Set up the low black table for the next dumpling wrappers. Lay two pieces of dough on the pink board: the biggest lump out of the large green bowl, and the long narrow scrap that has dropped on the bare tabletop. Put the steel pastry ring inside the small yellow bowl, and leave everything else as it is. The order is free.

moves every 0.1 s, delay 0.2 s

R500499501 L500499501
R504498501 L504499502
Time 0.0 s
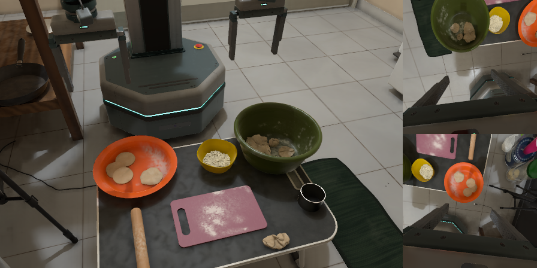C544 R440612413500600500403500475128e385535477 L544618461500600500403500475128e537550546

R512495501499500500500 L509499503
R527491501498501500500 L522499507
R543486502497501499500 L535500510
R544486502e526498490 L536500511
R532490502e511492484 L525500508
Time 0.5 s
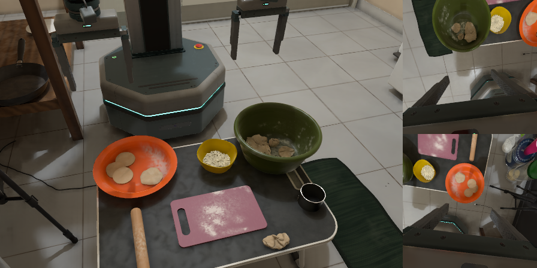C544 R443611413500600499403500476128e387536477 L546618462500600500403500475128e538550547

Re495485477
Re485481474
Re483478474
Re484477474
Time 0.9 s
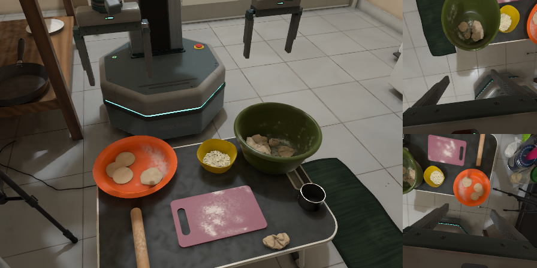C544 R454608413500600497403500476128e392534472 L556619464499600500403499475128e544549548

Re486476474
Re488475473
Re490475474
Re492474474
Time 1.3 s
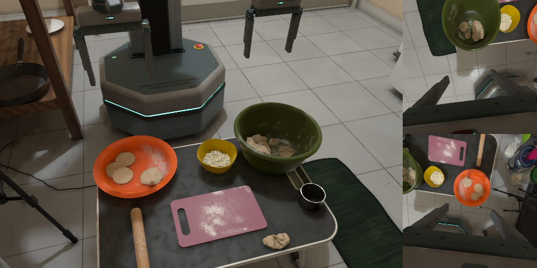C544 R455608413500600497403500476128e387527464 L556619464500600500403500475128e544549548

R502498501500501500460e495474475 L502499501
R519493502499501499460e510482479 L518499506
R541486504498501499462e528491484 L537499512
R561480505497501499500e545498489 L554499517
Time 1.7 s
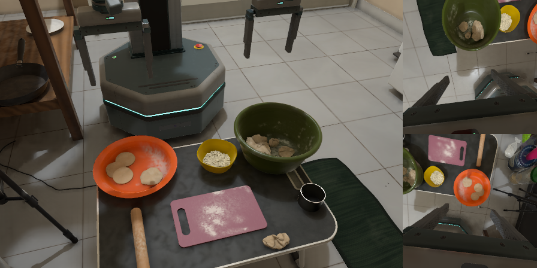C544 R455608412500600497403500476114e383519456 L556619464500600500403500475128e544549548

R570477506496502499500e555500492 L561499519
R573476504496502499500e559499494 L562499519
R572477504496502499500e561497496 L558498518
R572476503496502499500e563495497 L546498514
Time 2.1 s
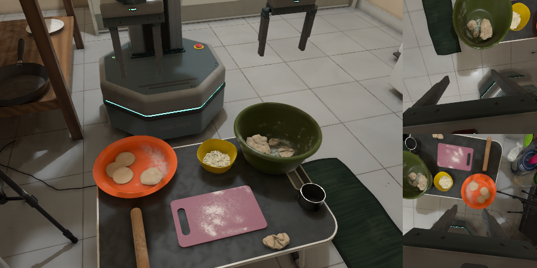C544 R470603413501600494402500478076e394517451 L570619468500600500403500475128e552547551

R572476504495502499500e564493499 L533498510
R573476505495502498500e566490501 L518499506
R573476504495502498500 L509499503
R572476504495502498500
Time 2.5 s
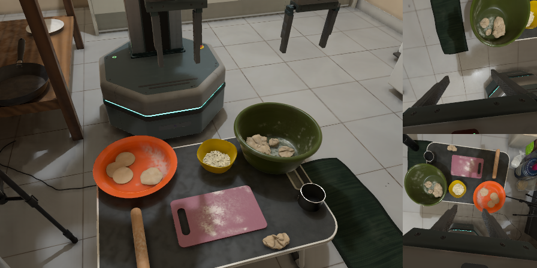C544 R493596413502599490402500480076e413516450 L586618472499600500403499475128e561545553

R572476504495502499500
R571476504495502499500
R571476504495502499500
R569477504496502498500
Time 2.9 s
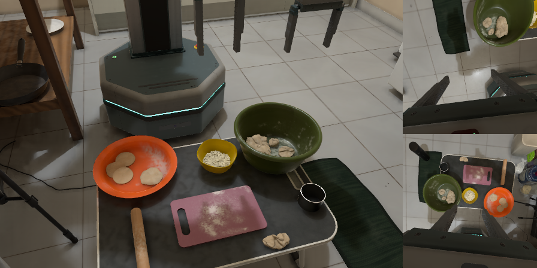C544 R517589413502599485402500483076e435511451 L589619473500600500403500475128e562544553

R566477504496502498500
R554481503496501499500
R540485502
R523492502
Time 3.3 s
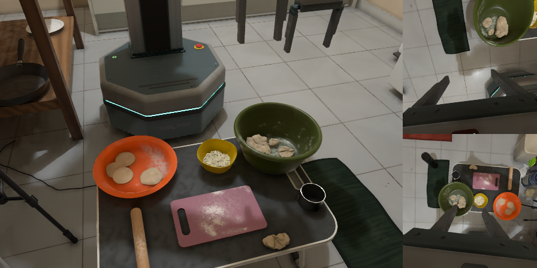C544 R540582414503598481401500485076e458503456 L589619473500600500403500475128e562544553

hold
R503498501499500499500
hold
hold
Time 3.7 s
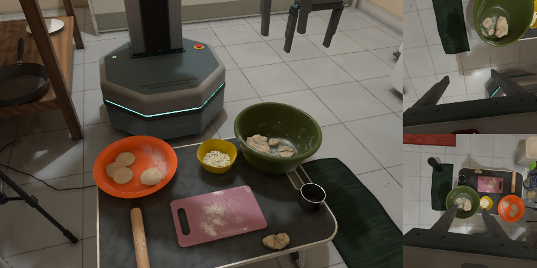C544 R550579414503598478401499485076e471496461 L589619473500600500403500475128e562544553

R498499500
hold
hold
R497498501 L499498501
R497497501
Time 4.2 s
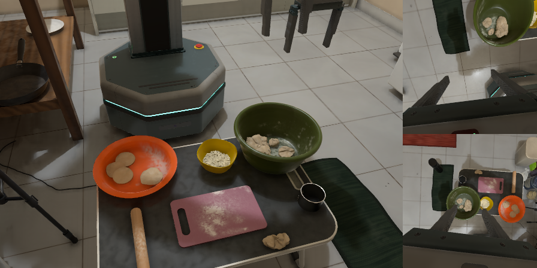C544 R551579413503597478401500486076e471496461 L588619473500600500403500475128e562544553

hold
L499498501
hold
hold
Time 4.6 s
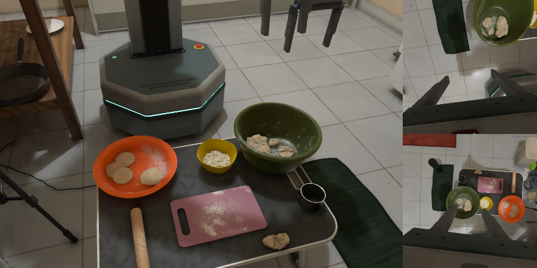C544 R550579414503597478401500485076e470497460 L588618473500600500403500475128e562544553

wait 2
Re502498498 Le501503499
hold
Re500502496 L500498500e502507499
Re500505496 Le502509499
Re499508496 Le503511499
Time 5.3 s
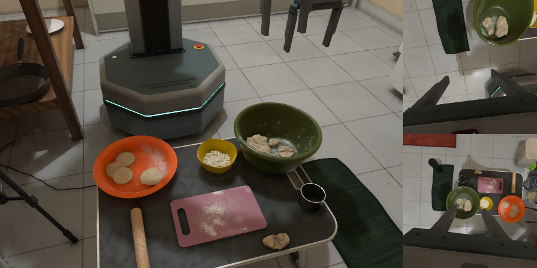C544 R550579414503597478401500485076e470497460 L588618473500600500403500475128e562545554

Re499509496 Le503512500
Re499510496 Le503513500
Re499511495 Le503515500
R499498501e499512494 Le503517499
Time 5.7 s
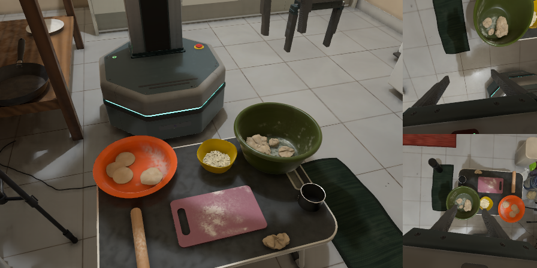C544 R550579414503597478401500485076e469499458 L589618473500600500403500475128e563548554

R499498501e499513494 Le504518499
Re499514494 L499498501e504519499
Re499515494 Le505520498
Re499515493 Le505522498
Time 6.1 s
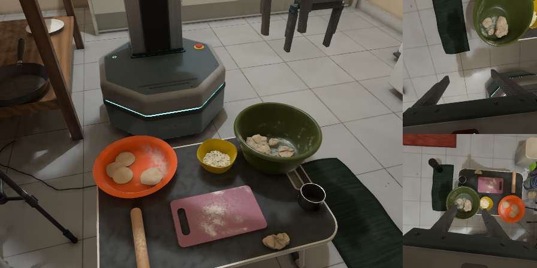C544 R550579414503597478401500486076e467503456 L588618473500600500403500475128e563553554

Re499516493 Le506523497
Re500516493 Le506524496
R499498500e500517493 Le506524495
Re501516494 Le506525495
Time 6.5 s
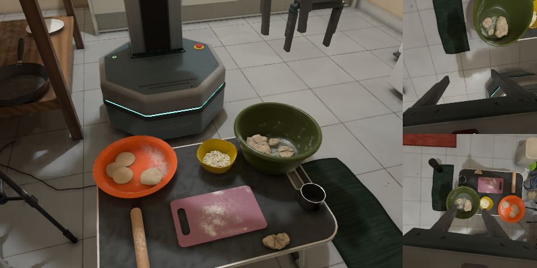C544 R550578414503597478401500485076e466509454 L588618473500600500403500475128e565560554

Re501516494 Le507525494
Re501516494 Le507525494
Re502516494 Le507525493
Re502516495 Le509524493
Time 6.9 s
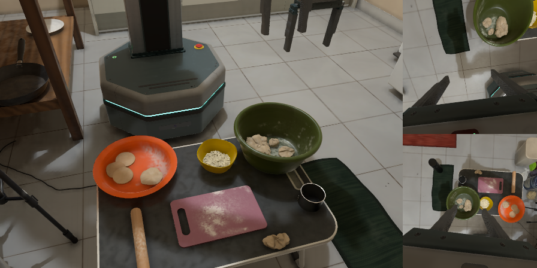C544 R550578413503597478401500485076e465514451 L588618473500600500403500475128e567568553

Re502516495 Le515521495
Re502515495 L500498500e525516499
Re503515495 Le536509502
Re503515496 Le542505504
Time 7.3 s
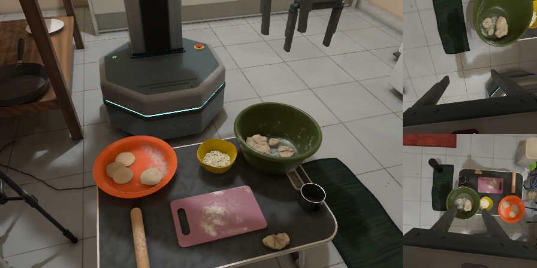C544 R550578413503597478401500485076e465520449 L588618473500600500403500475128e569575552

Re503515496 L499499500e542503504
Re503514496 Le539503502
Re503514496 Le537502501
Re504513496 Le534502500
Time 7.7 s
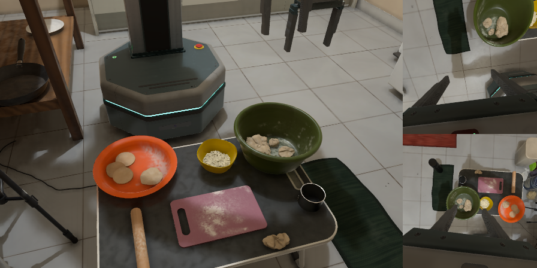C544 R550578413503597478401500485076e466525447 L589618473500600500403500475128e581578553

Re504513497 Le531503499
Re504513497 L499499501e529503498
Re504513497 Le527504497
Re504513498 Le525504496
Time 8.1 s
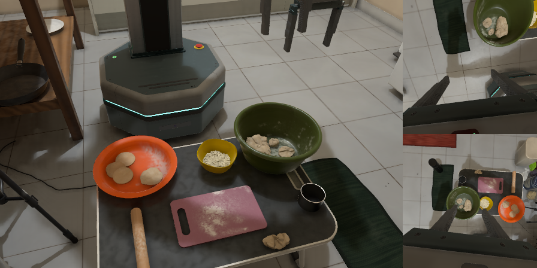C544 R550578414503597478401500485076e466529446 L588618473500600500403500475128e592579552

Re505512498 Le523504496
R499499501e505511498 Le521504495
Re505511498 Le520504495
Re505511499 Le518506495
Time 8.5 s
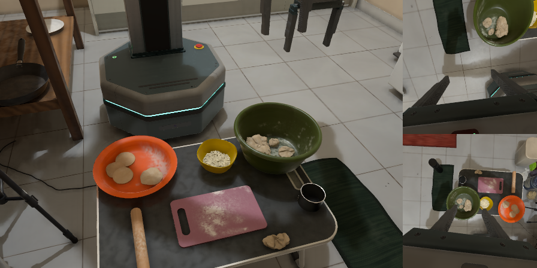C544 R550578413503597478401500485076e467534445 L588618473500600500403500475128e601580551

Re504510499 Le516505495
Re504509500 L499500501e514504495
Re504507500 Le512503496
Re504506500 Le510502497
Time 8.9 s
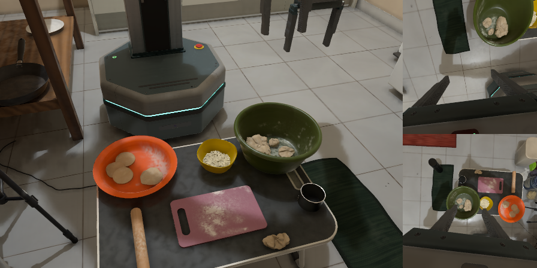C544 R550578414503597478401500485076e468537444 L588618473500600500403500475128e607582549

Re503505500 Le509502497
R499500500
Re503504500 Le506502497
hold
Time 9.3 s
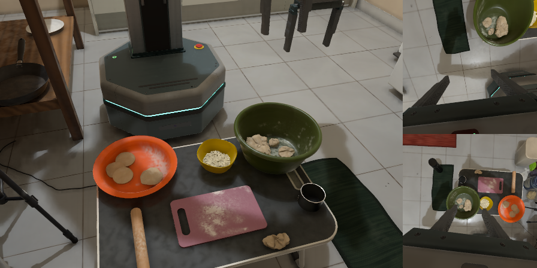C544 R550578414503597478401500485076e468539444 L588618473500600500403500475128e610582548

L500500500
Re502502501 Le503501499
hold
hold
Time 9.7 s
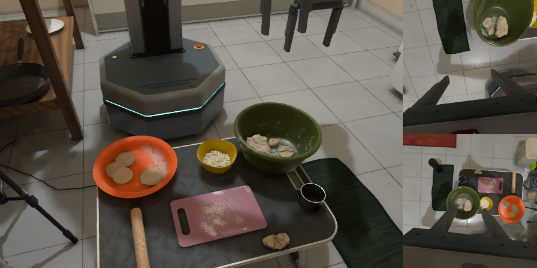C544 R550578413503597478401500485076e469540443 L588618473500600500403500475128e612583548

hold
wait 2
R499500501
R499501501
R499503501e501504501 L499498501e502500499
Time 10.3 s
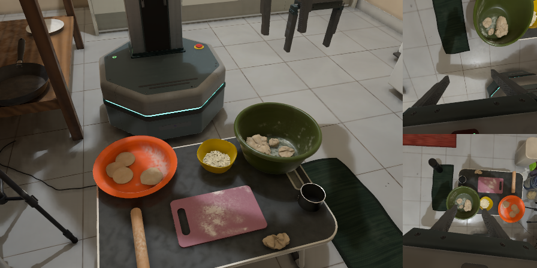C544 R550578413503597478401500485076e469541443 L588618473500600500403500475128e612583547

R499506500e501507501 Le504500498
R499508500e501509501 Le506501498
R499510500e501511501 Le506501497
R499511501e501512501 Le507501497
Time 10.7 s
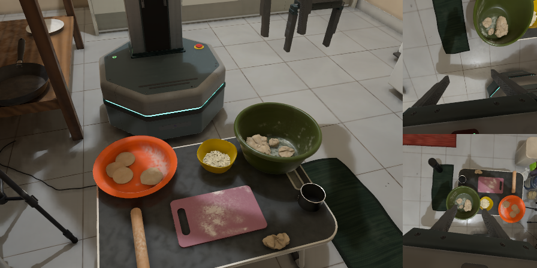C544 R550580414503597478401500485076e469542443 L588618473500600500403500475128e613583547

R499513501e501514501 Le508501496
R499516501e501517501 L499499500e508502496
R499518500e501519501 Le509502496
R499519500e501520501 Le509502495
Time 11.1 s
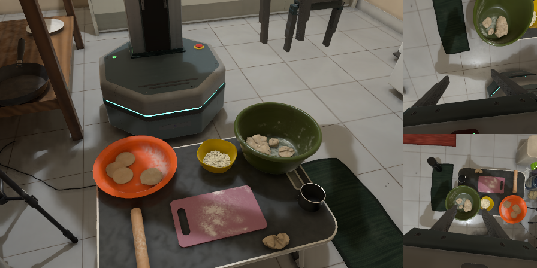C544 R550584414503597478401500485076e469546443 L588618473500600500403500475128e615583546

R499521501e501522501 Le510502495
R499522501e501523501 Le510502495
R499524501e501525501 Le510502495
R499525500e501526501 Le510502495
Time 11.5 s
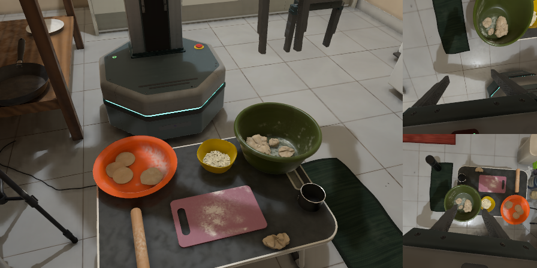C544 R550591414503597478401500485076e469552443 L588618473500600500403500475128e618583545

R499526500e501527501 Le510502495
R499527500e501528501 Le510502495
R499528501e501529501 Le509502495
R499529501e501530501 Le509501496
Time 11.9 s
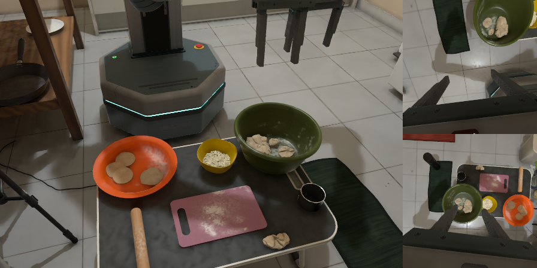C544 R550599413503597478401500486076e469560443 L588618473500600500403500475128e621584543

R499530501e501530501 Le508501496
R499531501e501530501 Le508501496
R499531500e501531501 Le507502496
R499531500e501531501 Le506502496
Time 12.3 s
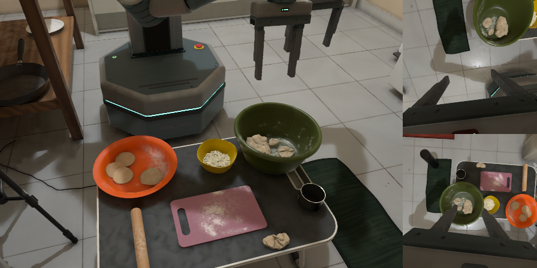C544 R550609414503597478401500485076e469570443 L588618473500600500403500475128e624584542

R499528500e501529501 Le505502497
R499525501e501526501 Le504502497
R499522501e501523501 Le504502497
R499522501e501523501 Le503503497
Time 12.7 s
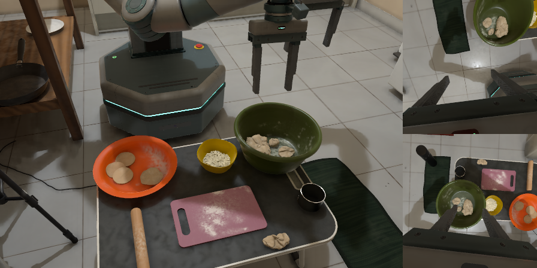C544 R550619414503597478401500486076e469579443 L588618473500600500403500475128e626584540

R499520500e501522501 Le503503498
R500520500e502522501 Le503503498
R500522500e502524501 Le503503498
R500525500e502526501 Le502504497
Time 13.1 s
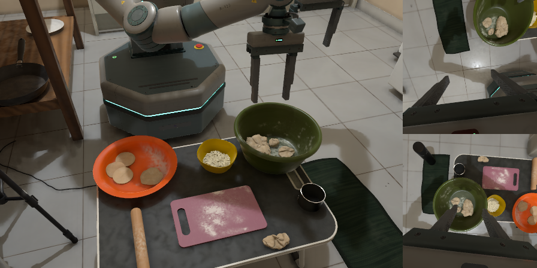C544 R550626414503597478401500485076e469587444 L588618473500600500403500475128e627585539

R499526501e501527501 Le502504498
R499524501e501525501 Le501503498
R499522501e501523500 Le501502499
R499521500e501523500 Le501504498
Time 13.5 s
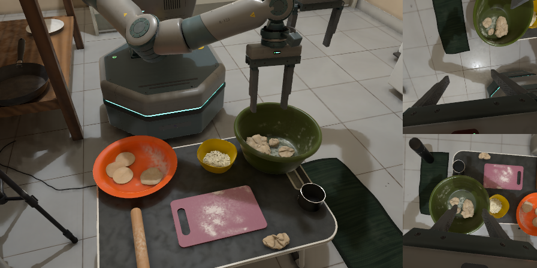C544 R550634414503597478401500485076e469595444 L588618473500600500403500475128e628586539

R499521500e502524500 Le500506498
R499519500e502523501 Le500506498
R499517501e502520501 Le500505498
R499515501e501517501 Le500503499
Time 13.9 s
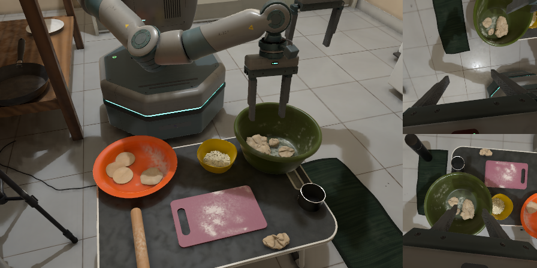C544 R550641414503597478401500486076e469602443 L588618473500600500403500475128e628586538

R500514501e501515501 Le500502500
R500513500e501513501 Le500502500
R500510500e501511500 Le500502500
R499507500e501508500 L499500500
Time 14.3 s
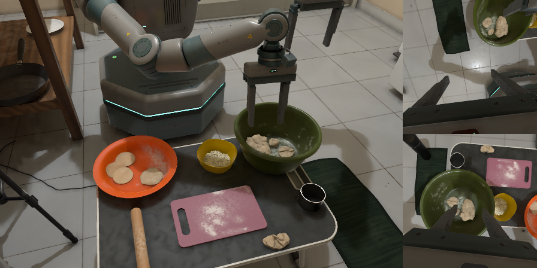C544 R550647414503597478401500485076e469608443 L588618473500600500403500475128e628587537

R499505500e501508501
R499503500e501505501
Re501503501
hold
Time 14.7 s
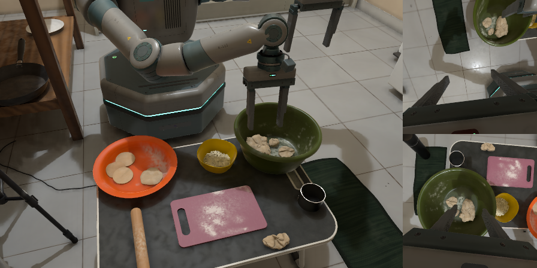C544 R550649413503597478401500486076e469611443 L588618473500600500403500475128e628588537

hold
hold
R499507501500502500496e499500499
R499516502500504500500e495500497
R500534504500507500500e494502496
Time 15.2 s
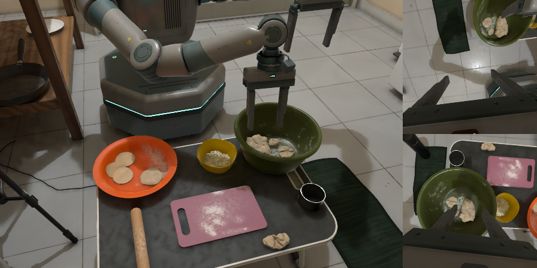C544 R550650414503597478401500485076e469612443 L588618473500600500403500475128e628588537

R500547506500508500500e493505496
R500553506500508500500e494512499
R499549504e497519502
R499539502e497519503
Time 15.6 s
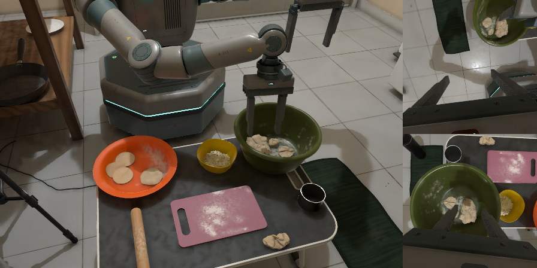C544 R550658414501597477400499491072e467612442 L588618473500600500403500475128e628588537

R499529501e498519504
R500517500e498512503
Re499506502
hold
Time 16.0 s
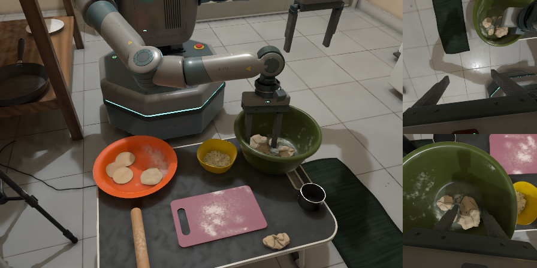C544 R550673415500597477400499496072e466618443 L588618473500600500403500475128e628588537

R499500500
hold
hold
hold
hold
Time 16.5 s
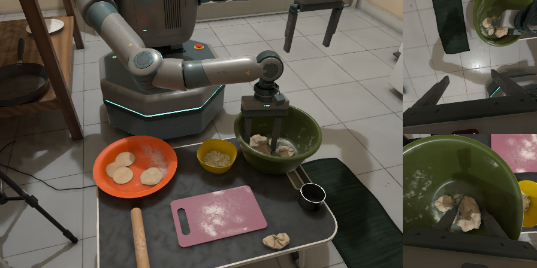C544 R550675415500597477400500496072e466619443 L588618473500600500403500475128e628588537

R501499501
hold
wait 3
R500498500500500499468
hold
